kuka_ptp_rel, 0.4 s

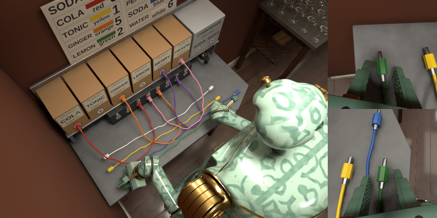R joints -10 4 -26 108 1 -123 136, 296 -251 37, 20 -61 -76, -95 -31 0, 34. L joints -16 7 -3 113 -1 -102 109, 296 382 38, 20 61 -77, 95 -32 0, 34. Torso joints 478. Base. Camera 54 369 1212, 33 -27 -90, -61 -79 2

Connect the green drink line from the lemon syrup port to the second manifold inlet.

R: PTP_REL {A1 0.48, A2 1.46, A3 -0.22, A4 -2.80, A5 0.26, A6 2.98, A7 0.74}
L: PTP_REL {A1 0.77, A2 1.40, A3 -0.47, A4 -4.13, A5 -0.56, A6 3.22, A7 1.13}
SET_torso({t1 0.8})
